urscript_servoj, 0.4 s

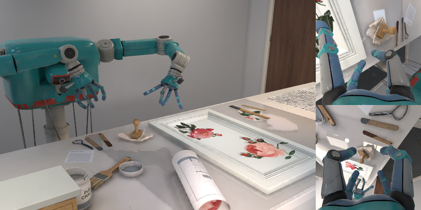R joints 88 33 -67 105 81 -74 -54, 429 31 178, 21 37 -91, -82 56 3, 69, tips 0 -41 123, 41 0 123, 0 41 123, -41 0 123. L joints 57 86 -59 99 -57 65 -40, 455 350 128, 10 -54 -84, 50 -70 51, 22, tips 0 18 123, 93 0 112, 0 -18 123, -94 0 110. Torso joints 488. Camera 1605 -475 566, -78 54 -30, 57 82 1
servoj([1.5427, 0.5795, -1.1620, 1.8308, 1.4193, -1.2846, -0.9503]) # right
rq_move(115) # right
set_thumb([0.000, -0.041, 0.123]) # right
set_index([0.041, 0.000, 0.123]) # right
set_middle([0.000, 0.041, 0.123]) # right
set_ring([-0.041, 0.000, 0.123]) # right
servoj([0.9980, 1.4964, -1.0282, 1.7279, -1.0032, 1.1338, -0.6915]) # left
rq_move(211) # left
set_thumb([0.000, 0.018, 0.123]) # left
set_index([0.093, 0.000, 0.112]) # left
set_middle([0.000, -0.018, 0.123]) # left
set_ring([-0.094, 0.000, 0.110]) # left
set_torso([0.488])

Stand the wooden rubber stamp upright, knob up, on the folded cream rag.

servoj([1.5390, 0.5874, -1.1604, 1.8375, 1.4221, -1.2858, -0.9487]) # right
set_thumb([0.000, -0.042, 0.123]) # right
rq_move(210) # left
set_thumb([0.000, 0.017, 0.123]) # left
set_index([0.096, 0.000, 0.108]) # left
set_ring([-0.097, 0.000, 0.108]) # left
